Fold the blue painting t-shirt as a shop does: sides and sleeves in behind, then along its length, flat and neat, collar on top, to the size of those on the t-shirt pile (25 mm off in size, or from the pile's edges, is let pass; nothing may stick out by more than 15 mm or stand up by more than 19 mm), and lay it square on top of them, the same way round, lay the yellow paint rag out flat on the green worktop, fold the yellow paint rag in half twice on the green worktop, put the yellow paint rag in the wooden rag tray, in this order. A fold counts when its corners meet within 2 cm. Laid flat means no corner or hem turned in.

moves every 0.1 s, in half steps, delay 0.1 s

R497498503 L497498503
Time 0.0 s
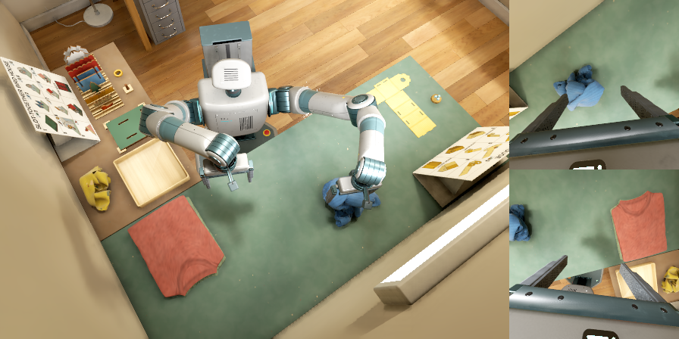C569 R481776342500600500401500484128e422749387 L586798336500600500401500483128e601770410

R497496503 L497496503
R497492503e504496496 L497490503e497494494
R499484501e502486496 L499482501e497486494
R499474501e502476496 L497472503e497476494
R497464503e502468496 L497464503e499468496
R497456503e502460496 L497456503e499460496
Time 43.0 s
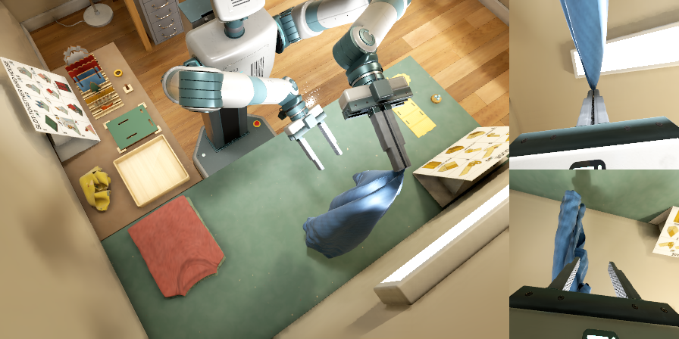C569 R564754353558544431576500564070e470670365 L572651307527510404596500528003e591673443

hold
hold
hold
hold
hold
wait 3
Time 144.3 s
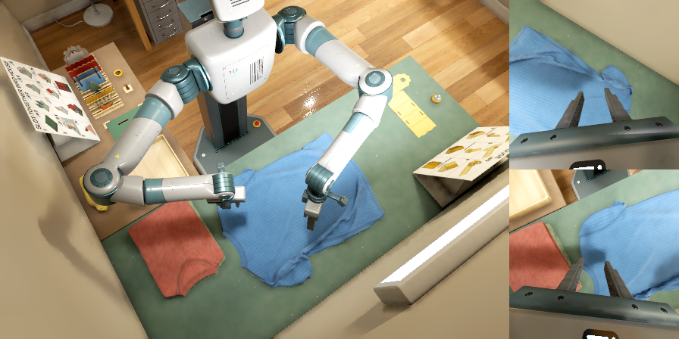C569 R481816333502600503600498499051e397732327 L559803320508597477464481408050e598723408

R536452477494534503500 L565432596532486487500
R542448477494532503500 L561440586526480492500
R549444479497534503500 L558448574514470500500
R555442479499536501500 L557454564505462506500
R559440481500538500500e557458494 L556460557503460509500
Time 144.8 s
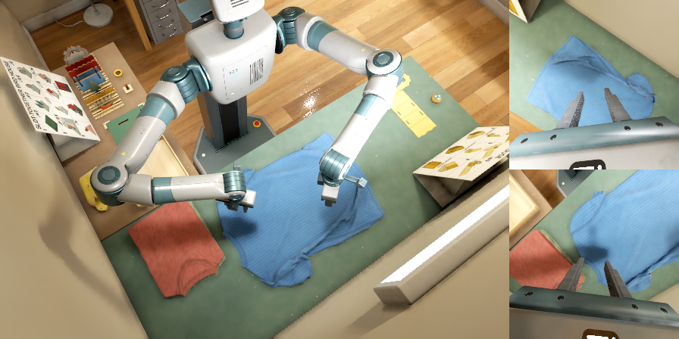C569 R490806327500600500596500473051e407726326 L573790337516599495479498402050e604713417

R559436481499538499500 L552462553501460510500
R559434481500536500500 L549464550500458508500
R559436484500536500500 L548466551500458508500
R560436482500536500500 L549466553500458508500
R559438484497538500500 L551466551500458508500
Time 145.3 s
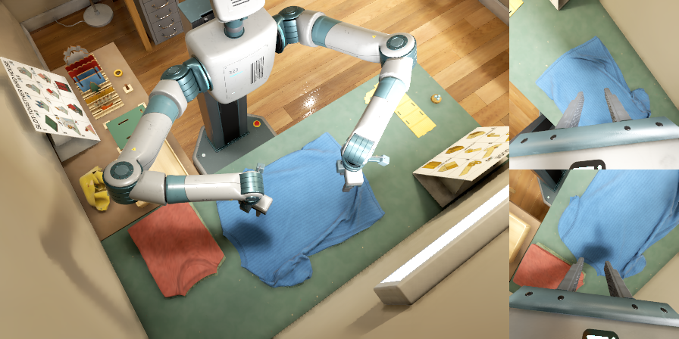C569 R503792323500600500585500448051e419717325 L584782348510600499510498401050e613709428

R559438484497538500500e562462508 L552466550500460508500e532486552
R559436484499538499500 L552466550500460508500
R556436484500536500500 L552466550500460508500
R556436484500536500500 L552466550500458508500
R556438484500536500500 L551464548500458508500
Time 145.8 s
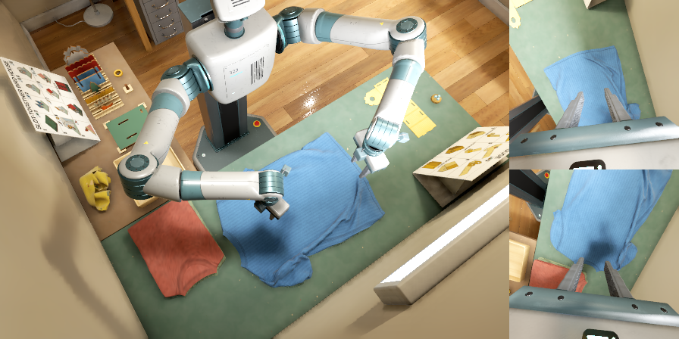C569 R515779318500600500567500426051e432709327 L595775358503600500540499408050e620706440

R543452490500528500500e551472510 L540472537500468506500
R524472494499516499500
L505492509
hold
hold
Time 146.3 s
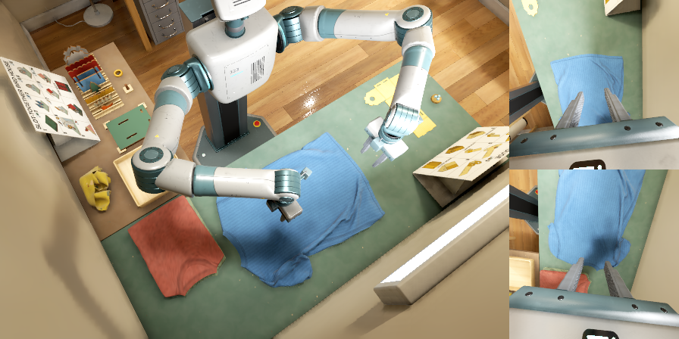C569 R522772316500600500555500417051e437705328 L601771363500600500555500416050e623705446

hold
hold
hold
L499500501
hold
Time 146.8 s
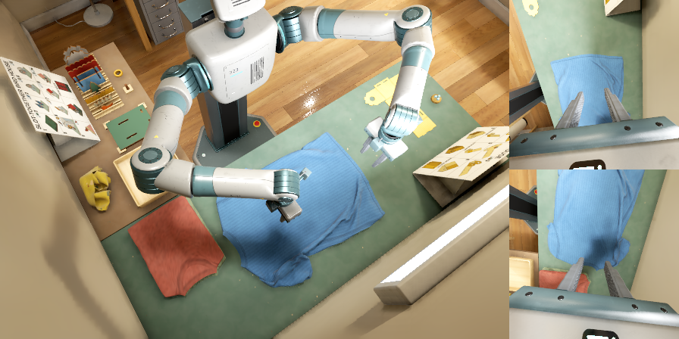C569 R522772316500600500555500417051e437705328 L601771363500600501555500416050e623705446

hold
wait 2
R498500504 L500500503
R498508504e508514500 L500508503e497512497
R498522504e508528500 L500524503e497526497
R499540501e508544500 L499540501e499544496
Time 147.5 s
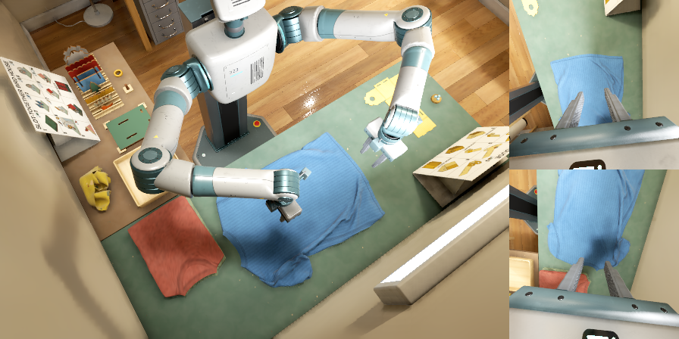C569 R522773316500600500555500417051e437707329 L601772363500600501555500416050e622707446

R499554501e507556496 L499554501e500556494
R499560501e507560496 L499560501e503560494
R499558501e507558496 L499558501e502558496
R500550503e507554499 L499552501e502556496
R498548504e507554499 L500548503e499554496
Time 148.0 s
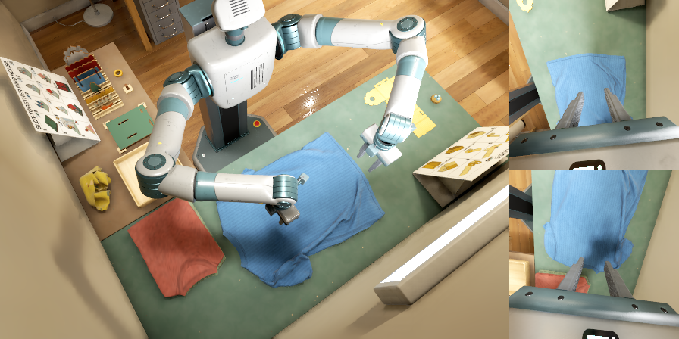C569 R522785316500600500555500417051e437718328 L601784363500600501555500416050e623718446

R498550504e507556499 L498548504e499556496
R499550501e507558499 L500550503e499556496
R499552501e507558499 L499552501e499558496
R499552501e507558499 L499552501e499558496
R500546503e507554499 L499546501e499556496
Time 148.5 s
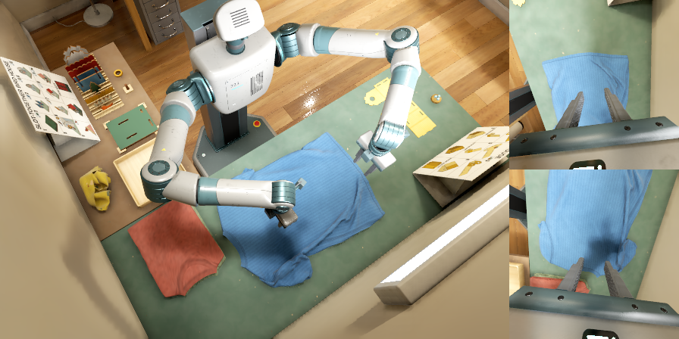C569 R522796316500600500555500417051e437730328 L601795363500600501555500416050e623729446

R500534503e507546502 L499534501e497548497
hold
hold
hold
L498500504
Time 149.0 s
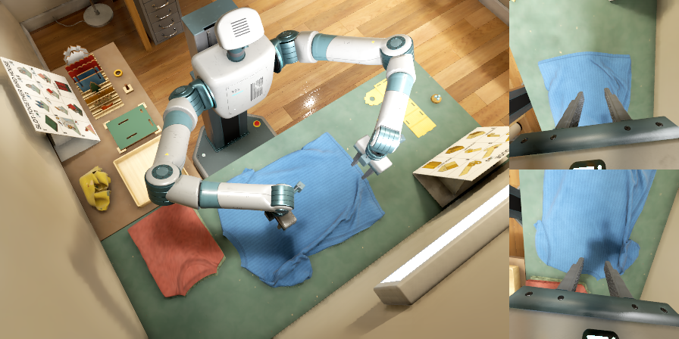C569 R522801316500600500555500417051e437735329 L601801363500600500555500416050e622735446

R499502501
hold
hold
R500502500500504500500 L503504500
R506506497499510499500 L506508497
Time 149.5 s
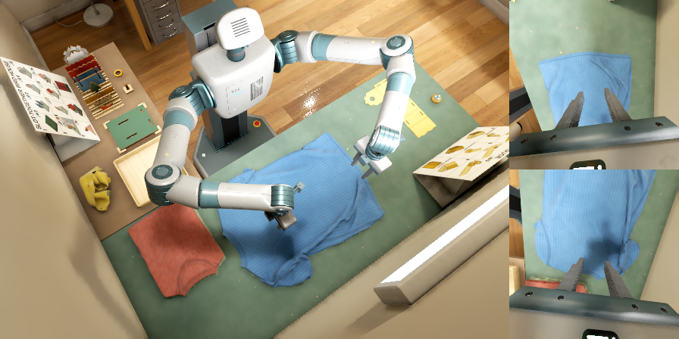C569 R522802316500600500555500417051e437735329 L601801363500600501555500416050e622735446

R513514491499520499500 L512516492
R519522482497528497500 L516522488
R522528477499536496500 L522526485
R524532475497540494503 L526530484499500501503
R524532473497542494500 L527532483
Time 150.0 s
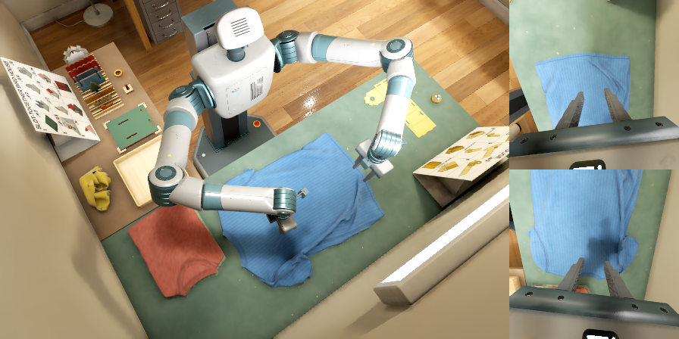C569 R526806313502600499539498408052e440737328 L605805361500600501555501416050e623739444

R525532471496542493496e527510497 L527532483499500499496
R528530471496542493500 L527534483
R528530471496542493500 L527534483
R527530470497542494500 L527532483
R524534470497542494500 L527534483
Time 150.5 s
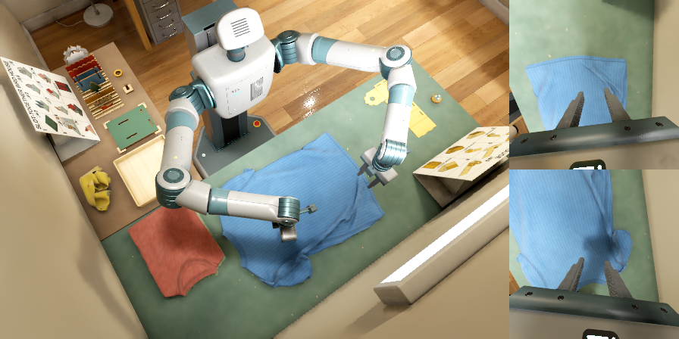C569 R531813306506600495508495400050e445739327 L611813356500600500555500416049e624744440

R524534470497542494500 L527534483
R524532473495542494500 L527534483
R524530475495544494500e533510500 L526534484
R524532475496544496500 L527532483
R525532474497542494500 L527532483
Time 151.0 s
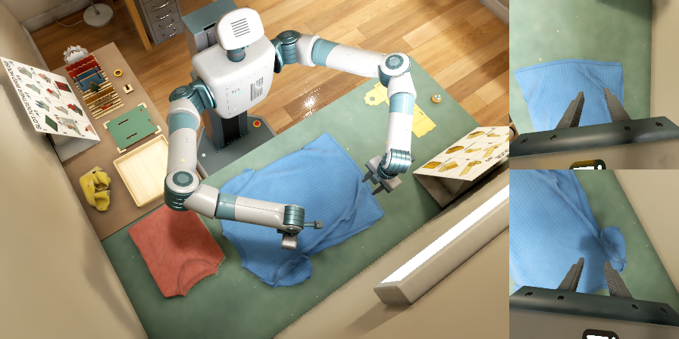C569 R537821300507599491476493403050e450742327 L617821352500600500555500416049e624749437

R525532471497542494503 L528530480499500501503
R525532471496542493500 L526532481
R524532473496542493497e538516500 L525534482500500500495e492524474
R522534474496542493500 L527534483499500499500
R522532471496542493500 L526534481
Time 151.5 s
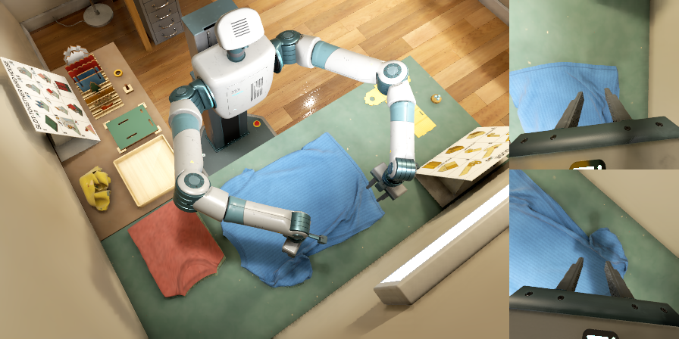C569 R542828293508599487447493416048e457745326 L623828348499600500555501416048e623754433

R524534473497542494500 L526534481
R522534471497544494500 L529534481
R524534473496542496500 L529536481
R524530473495542494500e548524507 L529534481
R524530473495542494500 L525532482
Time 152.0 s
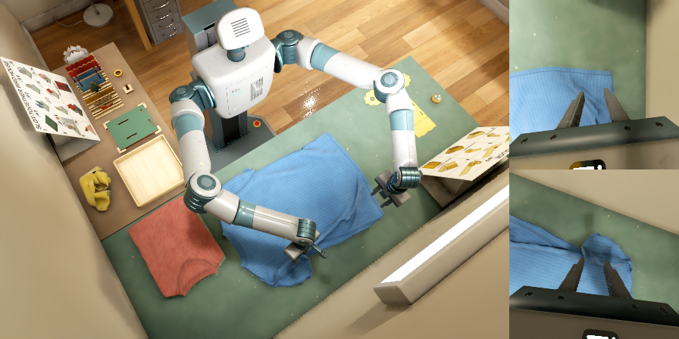C569 R547836287506598483423494437048e465749327 L629836343499600500555500416048e621761428

R522530471496542493500 L527532483
R522530471496542493500 L526530481
R522532471497542494503e545552499 L526534481499500499503
R522534471497542494500 L526532481
R522532471497542494497 L526532481499500499496
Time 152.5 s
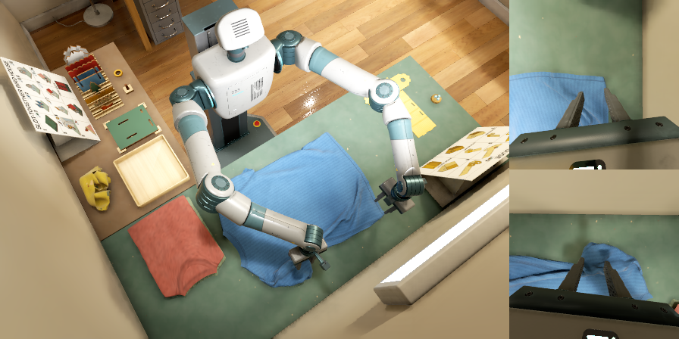C569 R553843280504598479407496465051e474757327 L635843339499600500555500416051e618767422

R519530474495540494500 L525530482
R519526477496538496500 L523528487
R515520484496530496500 L516520491
R510514490497520497500 L512514495
R504506496 L504506499
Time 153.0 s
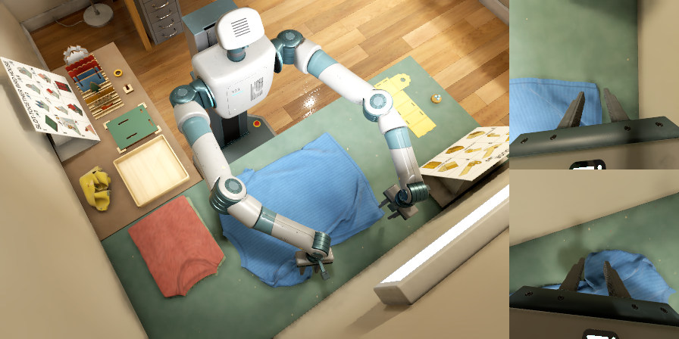C569 R557849275501597476400499492047e482763329 L641850335500600500555500416046e614773416

hold
hold
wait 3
L496498501
R496498501
hold
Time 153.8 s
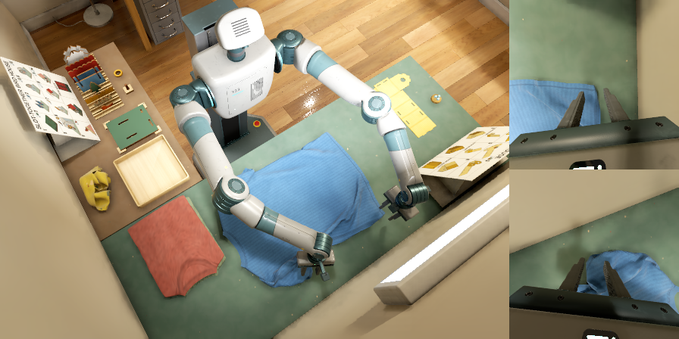C569 R558850274501597475400499494047e483764329 L641850335500600499555499416046e613774416

hold
hold
hold
R500516497 L497514503
R502536493 L499532501
R503550492 L499548501
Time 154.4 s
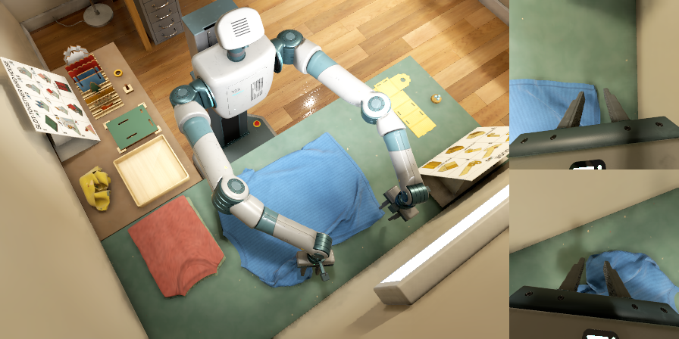C569 R558851274501597475400500494047e483766329 L641852334500600499555499416046e613775416

R502550490 L500552500
R500538494 L499540501
R499526499 L497528503
R499518501 L497518503
R497514503e514514506 L497514503
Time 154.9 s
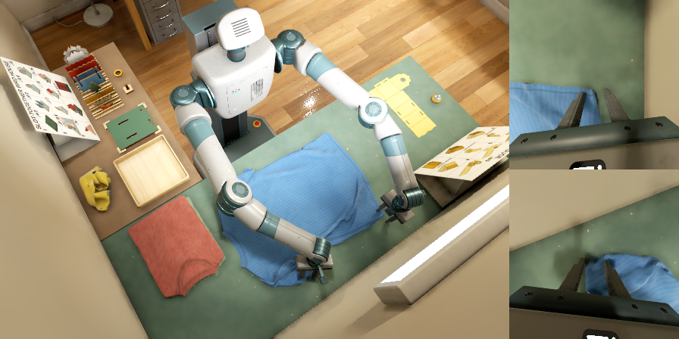C569 R558861272501597475400499494047e485772329 L641861334500600499555500416046e612781414

L497510503
hold
hold
hold
R499504501501500499494 L498504504500500500494
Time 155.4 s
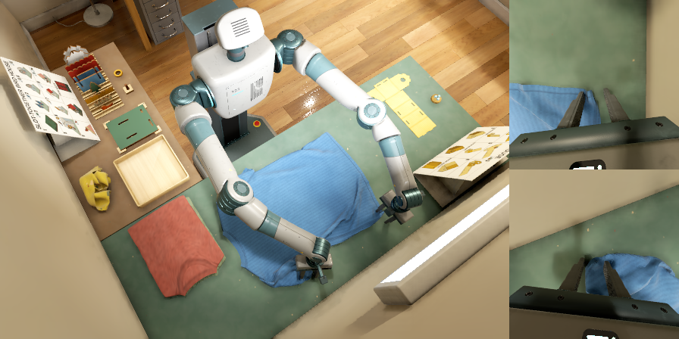C569 R558862272501597475400499494046e486772330 L641862334500600499555500416047e612782414

hold
hold
hold
hold
R499504501500500500494 L499502501500498500494
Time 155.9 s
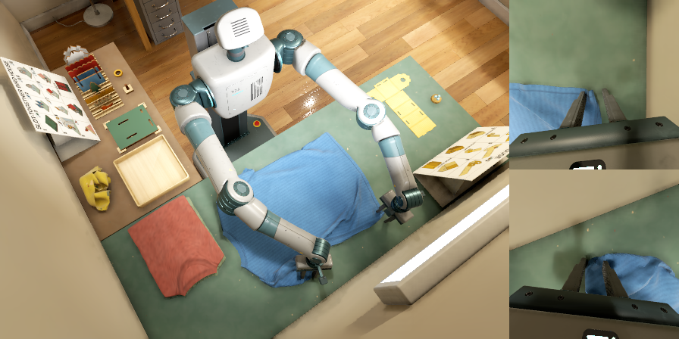C569 R558862272501597476400499494041e486772330 L641862334500600500555500416040e611782413

hold
hold
hold
hold
R499504501500500497494 L497502503499500499494
hold
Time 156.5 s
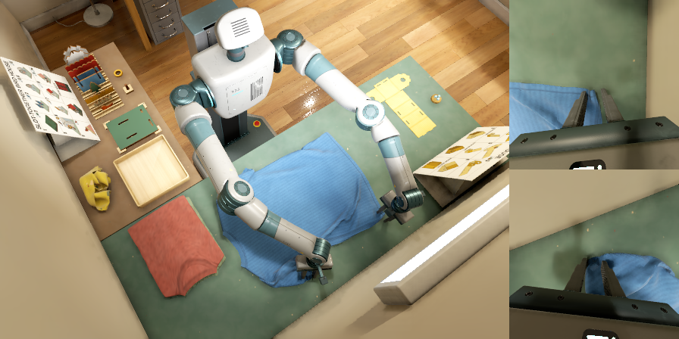C569 R558862272501597475400499494029e487772330 L641862334499600500556500417029e611782413

hold
R500504503500500500500
hold
R498504504500500500494 L498504504500500500495
R497504503
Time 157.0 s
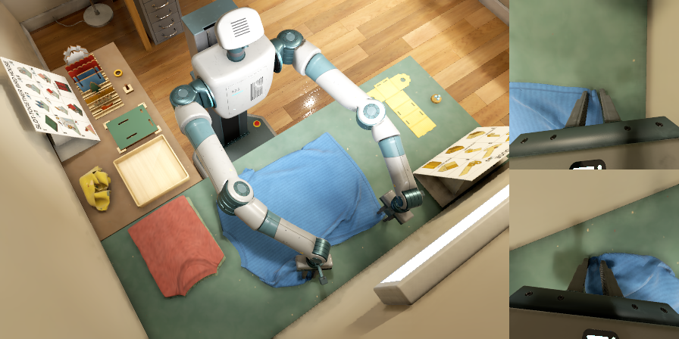C569 R558862272501597475400499494023e487772330 L641862334500600500555500417024e611782413

L498504504500500500497
L500502503500500500490
R499504501501500499495 L499502501500500500497
hold
hold
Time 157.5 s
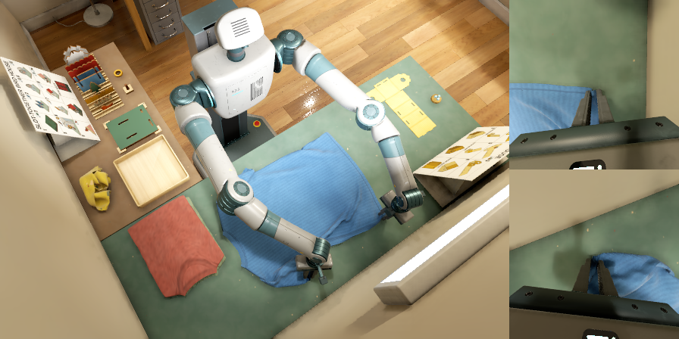C569 R558862272501597476400500494018e486772330 L641862334499600500555500417018e611783413

hold
hold
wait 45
R497504503499500499494 L498502504499500499494
hold
L498502504499500499497
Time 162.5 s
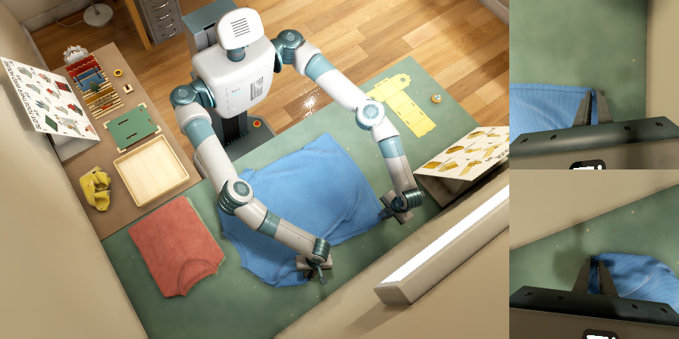C569 R558862272501597475400500494018e486772330 L641862334500600500555500417012e611782413

R499504501500500500500 L498504504500500500494
L497504503500500500503
hold
hold
hold
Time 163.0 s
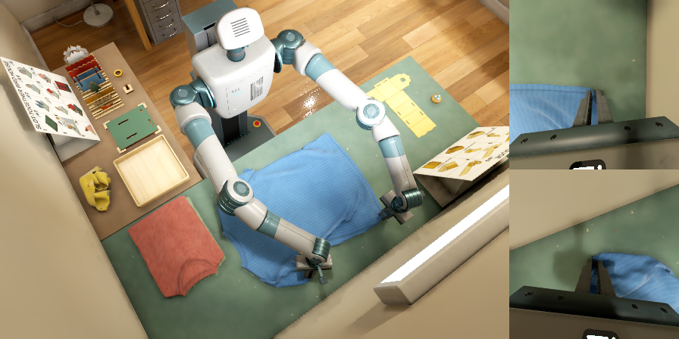C569 R558862272501597475400500494012e486772330 L641862334500600500555500417012e611782413

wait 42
R500504503500500500496 L498502504500500500496
hold
hold
hold
R497504503501500499495 L498504504500500500495
hold
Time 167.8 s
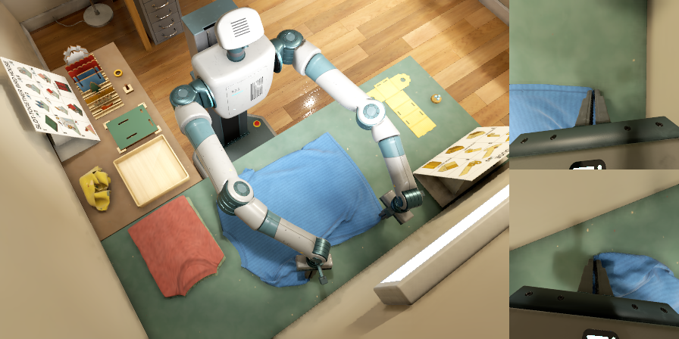C569 R558862272501597475400499495003e486772330 L641862334500600500555500417003e611782413

hold
hold
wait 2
R497490500 L503496509
R497476497 L507490516
R496462496 L511484520
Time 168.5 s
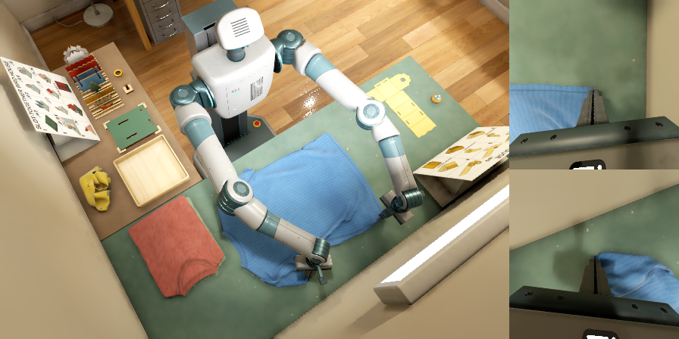C569 R558861272501597476400500494003e486772330 L642862334500600500555500417003e612782414

R493452496 L511478523
R492450497 L511474523
R489452497 L511474523
R487452498 L508476523
R486452500 L506478524
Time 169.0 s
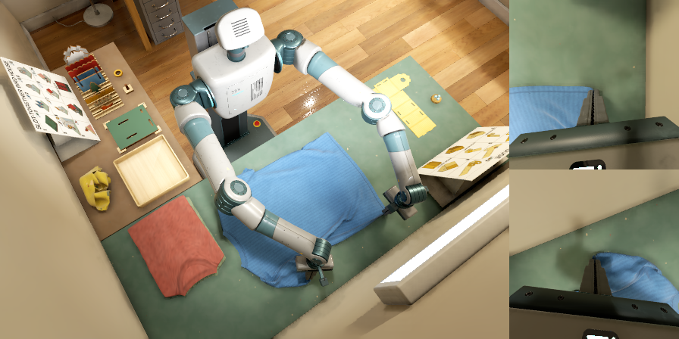C569 R557852270501597476400500494003e483766329 L644858338500600500555500417003e617778419

R484452504 L503478524
R483450505e490472501 L502476526
R481448506 L502476526
R481450506 L500478527
R481450506 L500478527
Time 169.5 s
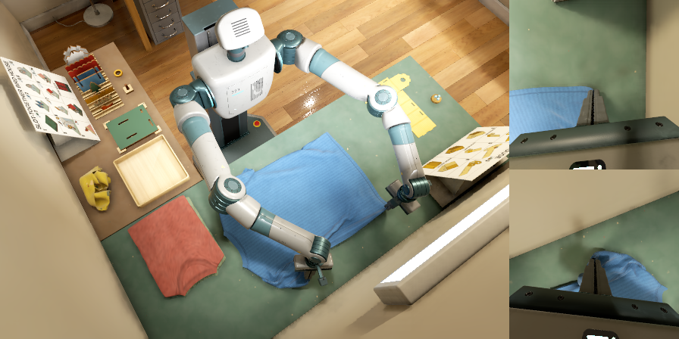C569 R554841271501597476400500494003e479759329 L646854343500600500555500417003e622773425

R484454507 L501478524
R488466505 L501484518
hold
R496494501
hold
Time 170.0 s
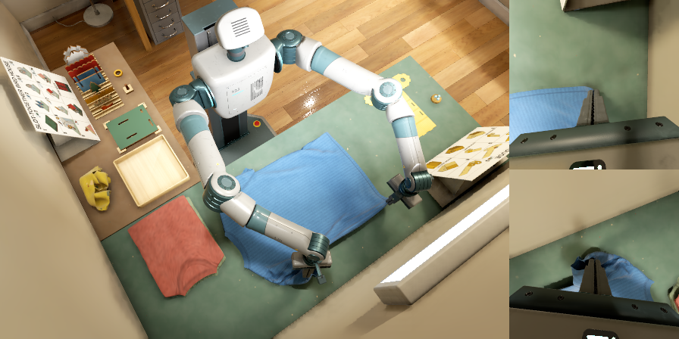C569 R551835272501597476400500495003e476755328 L646851347500600500555500417003e624771429

hold
hold
hold
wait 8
R506490495494500500500
R515484486489500500500
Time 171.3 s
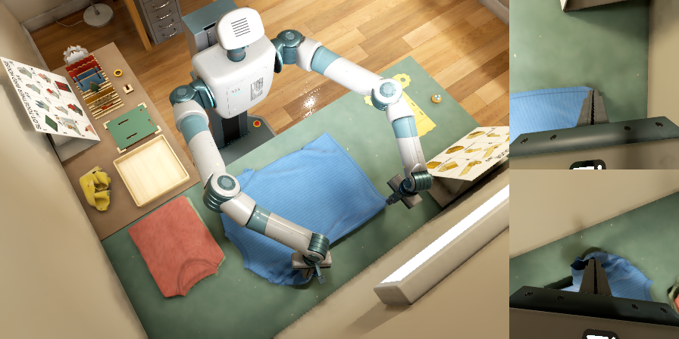C569 R551835271501597476400500495003e476755329 L646851347500600500555500417003e624771429

R522478480486500500500
R524476475485500498500
R524476475485500498500
R522476474485500498500e538504517
R524476475485500498500 Le492502488
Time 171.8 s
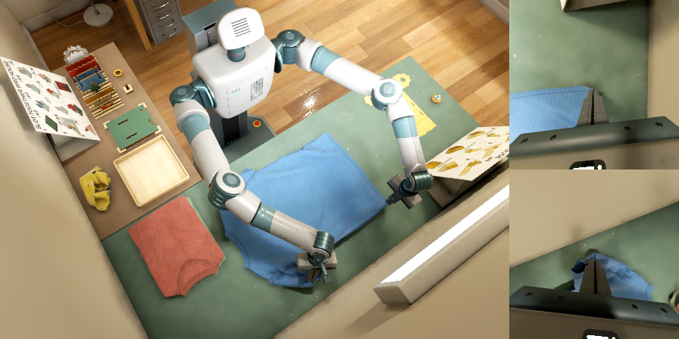C569 R556830266501594466400500495003e482754331 L646851347500600500555500417003e624771429

R525478477486498500500
R516484485490500498500
R507492493494500500500
R499496499
hold
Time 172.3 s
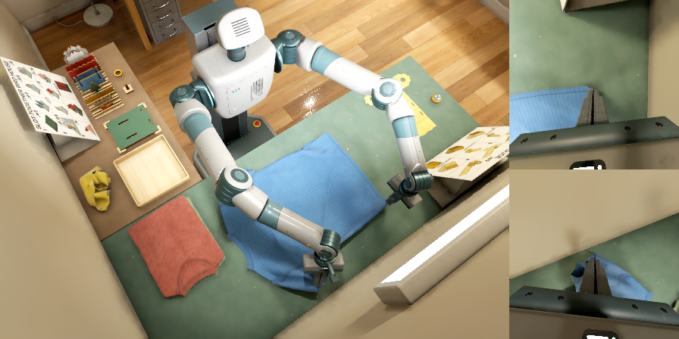C569 R561827262502591459400500495003e486754333 L646851347500600500555500417003e624770429

hold
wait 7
R494496505 L497496503499500499500
R491496511 L496496504497500497500
R485492519 L496494507493500496500
R479490528e473492489 L495492510490500493500
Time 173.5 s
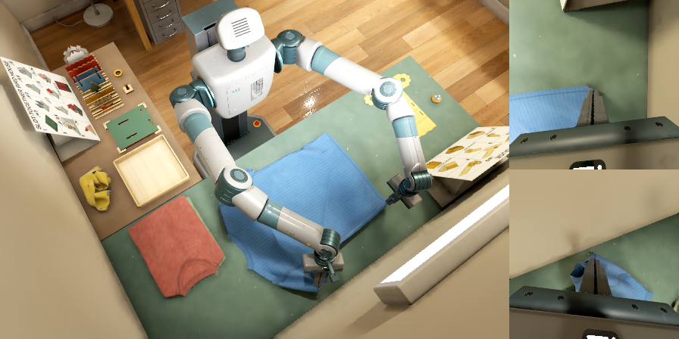C569 R560827263502591459400500495003e484752333 L646851347501600499555499417003e625769431

R470486539 L494490514486500491500
R464484547 L489490518485500490500
R460482551 L488488519482500489500
R457482554 L487488521481500488500
R457484554 L487490521481500488500
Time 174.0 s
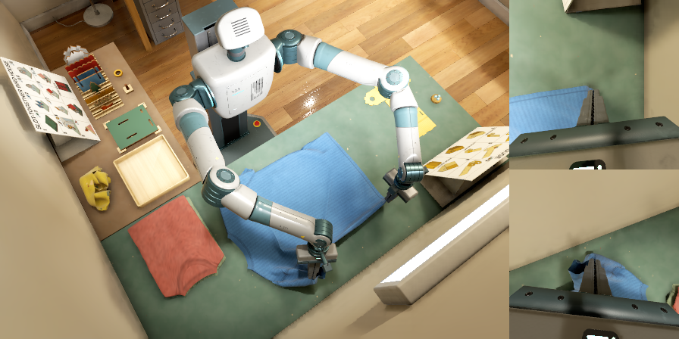C569 R554824272502591458400500494003e472745330 L645849350508599488555486417003e632765443

R457486557 L484492521481500488500
R456494558497500500500 L484496521481500488500
R454500559494500500500 L484496521481500488500
R453508561492500500500 L484500521481500488500
R451512562489500500500e458492496 L484502523481500488500e513492543
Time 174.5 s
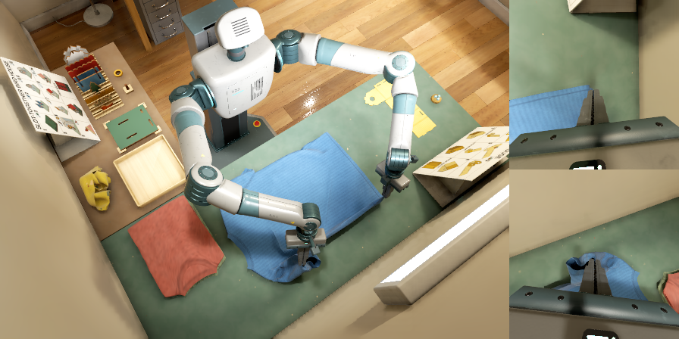C569 R545823284503590456400500494003e461738330 L642848354517595474553469421003e636762455

R451514562489500500500e459504491 L485504525481500488500
R451514562489500500500 L484502523481500488500
R454516559492500500500 L484502523483500488500
R457522559492500500500 L482504522485500490500
R460530557 L484508521
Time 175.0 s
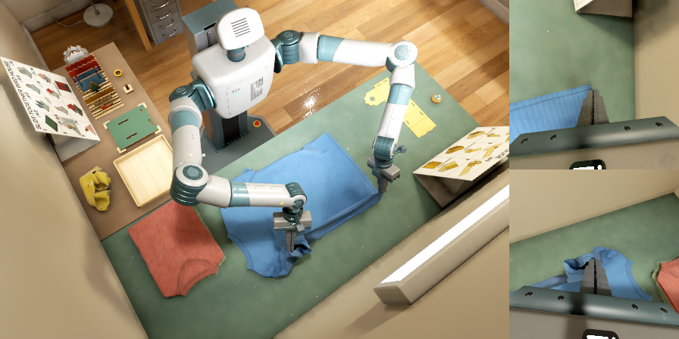C569 R535826297503586449400500494003e453737329 L639849359526589461549454426003e639761464

R461536552 L485510519494500497500
R464542547 L485512516
R466544543e499514493 L485512516
R469544543 L487512515
R470544544 L487512515
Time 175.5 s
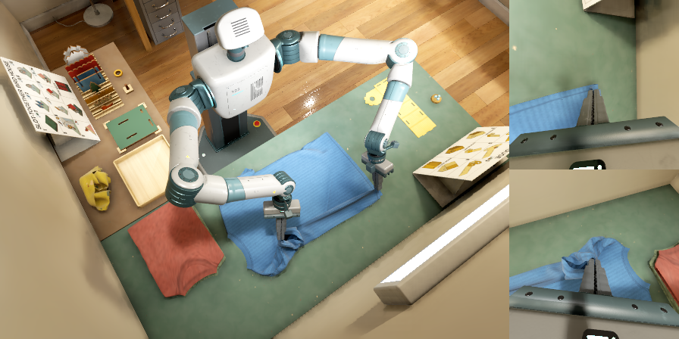C569 R527835307503585447400500494003e451739328 L636852362527587458548450428003e640763467

R470546544e502536485 L487514515
R472546540e497552479 L488514514
R475548537 L490514512
R476548533 L490512512
R479546530 L490510510
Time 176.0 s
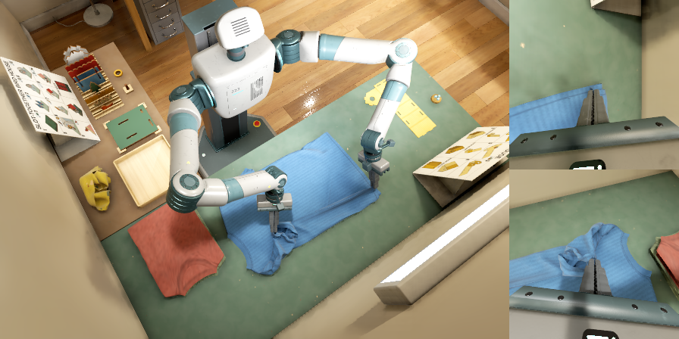C569 R522845316503585447400500494003e451747324 L634855365527587458548450428003e641765468

R482540528 L491508508
R485532522 L493508507
R488526517 L494506505
R490518512
R493510510 L497500503
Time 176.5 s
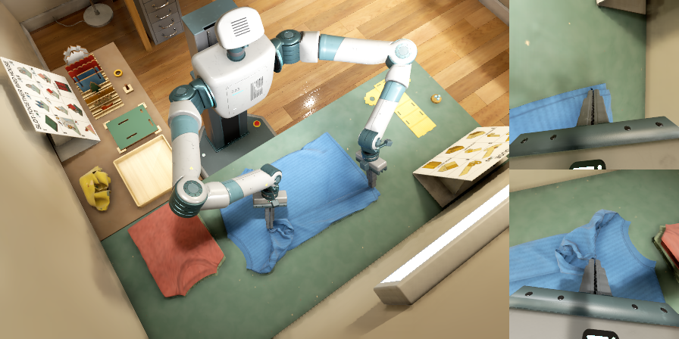C569 R519853321503585447400500494003e452752323 L633858367527587458548450428003e641766469

R494504505
hold
hold
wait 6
R502494496 L499498499
R506490489
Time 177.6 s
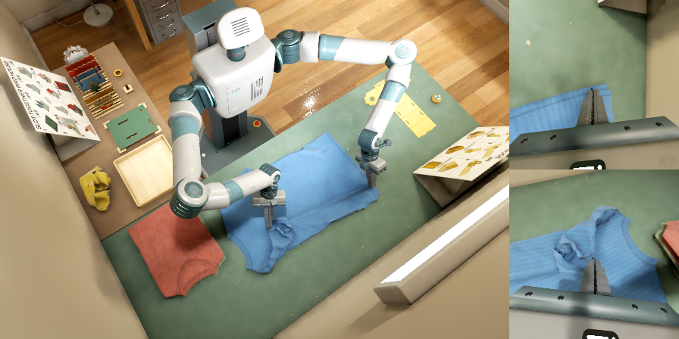C569 R518854321503585447400500494003e452753323 L632858367527587458548450428003e641766469

R515480475 L500498497
R524472464e503484506 L501496499
R534460449
R542450439 L501494499
R543446432 L501494499
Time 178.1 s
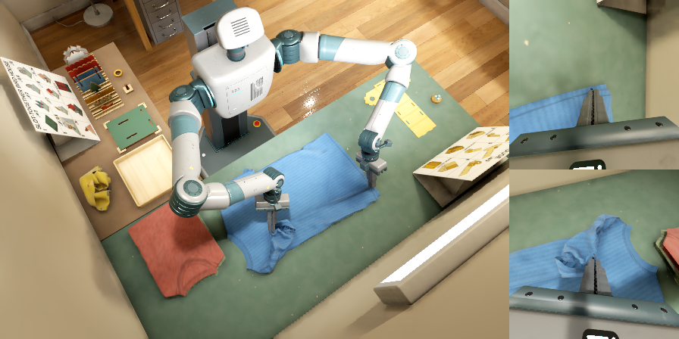C569 R523849314503585448400500494003e452749324 L633858366527587458548450428003e641766468

R545448431e510482507 L503494497
R546452429501500499500 L501494499
R549456427504500499500 L501494499
R551462428507500499500 L501492499
R551466428510500499500
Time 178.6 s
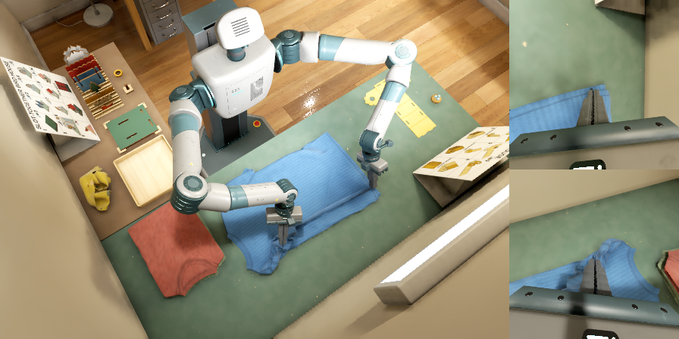C569 R533839299502586450400500495003e454747325 L634857366527587458548450428003e641766468

R551470428511500500500e538512503 L500492497
R549470430513500499500 L503494497
R545474436510498499500 L503494497
R536480447507498499500
R525486463504498499500 L500496500
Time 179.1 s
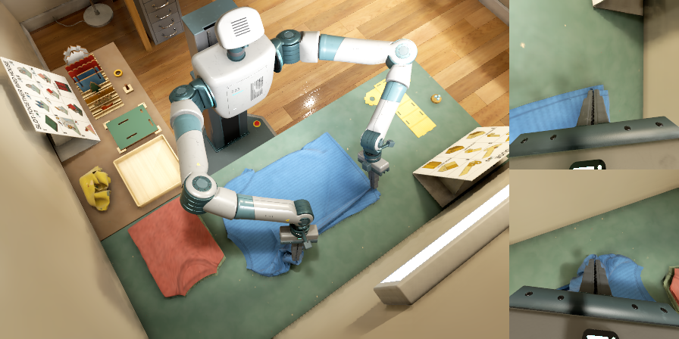C569 R544833284502591458400499494003e462750325 L635856365527587458548450428003e641765468

R516490477
R506494489501500499500
R502496496 L499496501
hold
hold
